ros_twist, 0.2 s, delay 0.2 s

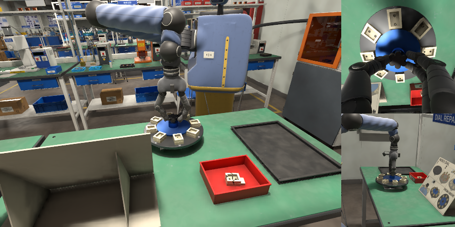R 709 -155 118, 0 0 -100, -28 96 0, 35, tips 0 -29 176, 15 28 177, -15 28 177. Camera 1352 16 473, -86 -24 -46, -25 97 -4

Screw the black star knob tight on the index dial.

twist: {linear: {x: -0.002, y: 0.003, z: 0.000}, angular: {x: -0.02, y: -0.02, z: -0.82}}
gripper: {position: 0.020}
thumb: {thumb_x: 0.000, thumb_y: 0.000, thumb_z: 0.000}
index: {index_x: 0.000, index_y: 0.000, index_z: 0.000}
middle: {middle_x: 0.000, middle_y: 0.000, middle_z: 0.000}
